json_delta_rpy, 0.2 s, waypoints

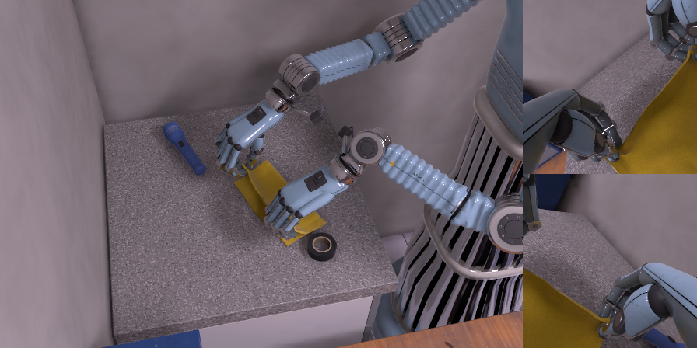R 624 -98 928, -7 -2 -100, 95 30 -7, 2, tips 17 81 125, 24 99 126, 6 101 126, -11 97 123, -28 100 107. L 554 74 926, -8 0 -100, -99 -10 8, 0, tips 16 -85 124, 25 -102 127, 7 -102 126, -11 -100 123, -28 -102 106. Camera 773 812 1935, -13 -65 -75, -98 20 0

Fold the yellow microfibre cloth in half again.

{"right": {"position": {"x": 9.4, "y": 2.3, "z": -29.8}, "rotation": {"roll": 0.0, "pitch": 0.3, "yaw": 0.0}, "grip": 0.03, "thumb": {"thumb_x": 0.0, "thumb_y": 0.4, "thumb_z": -0.2}, "index": {"index_x": -0.1, "index_y": 1.0, "index_z": 0.1}, "middle": {"middle_x": 0.0, "middle_y": -0.1, "middle_z": 0.1}, "ring": {"ring_x": 0.0, "ring_y": -0.1, "ring_z": 0.0}, "little": {"little_x": 0.1, "little_y": -0.1, "little_z": 0.0}}, "left": {"position": {"x": 7.2, "y": 3.6, "z": -28.8}, "rotation": {"roll": -0.3, "pitch": 0.4, "yaw": 0.0}, "thumb": {"thumb_x": 0.1, "thumb_y": -0.8, "thumb_z": -0.3}, "index": {"index_x": -0.1, "index_y": 0.7, "index_z": -0.1}, "middle": {"middle_x": 0.0, "middle_y": 0.4, "middle_z": -0.1}, "ring": {"ring_x": 0.0, "ring_y": 0.1, "ring_z": 0.0}, "little": {"little_x": -0.1, "little_y": 0.2, "little_z": 0.0}}}
